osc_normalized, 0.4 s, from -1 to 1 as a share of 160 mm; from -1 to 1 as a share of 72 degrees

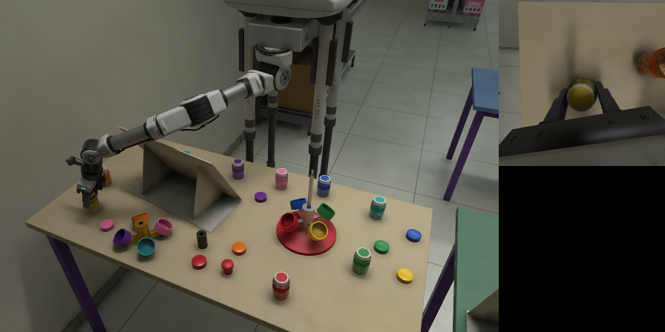R 799 -473 47, 9 -30 -95, -96 -28 0, 50. Base. Camera 1470 478 926, -73 -35 -59, -42 91 -2

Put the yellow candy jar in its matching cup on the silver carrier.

[0.000, 0.000, 0.068, 0.000, 0.000, 0.000, 0.32, 0.000, 0.000, 0.000]
